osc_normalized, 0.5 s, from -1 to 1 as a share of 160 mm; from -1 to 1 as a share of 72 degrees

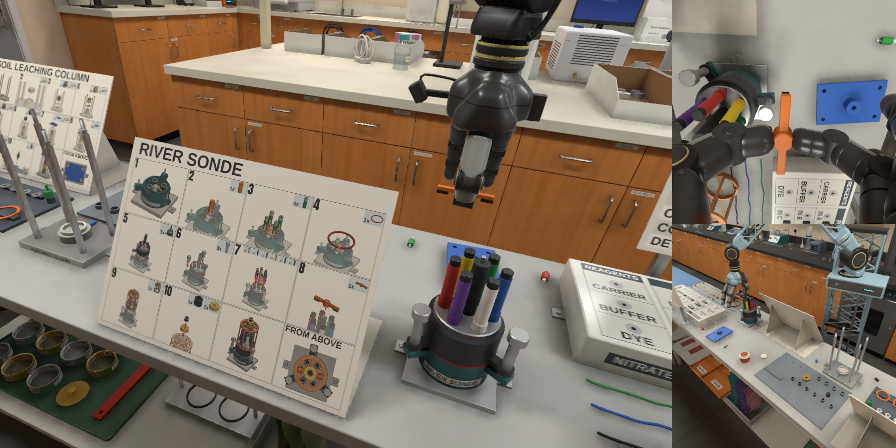R 531 -560 234, 0 0 -100, 97 -26 0, 12, tips 0 -20 157, 30 95 176, 0 16 159, -30 95 176. Base. Camera 3 -413 480, 86 6 -51, 11 -99 6

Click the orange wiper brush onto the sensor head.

[-0.363, -0.078, 0.015, -0.002, 0.005, 0.006, 1.00, 0.000, 0.000, 0.000, 0.000, -0.007, 0.007, 0.000, -0.005, -0.008, 0.000, 0.000, 0.000, 0.000, 0.000, 0.000]
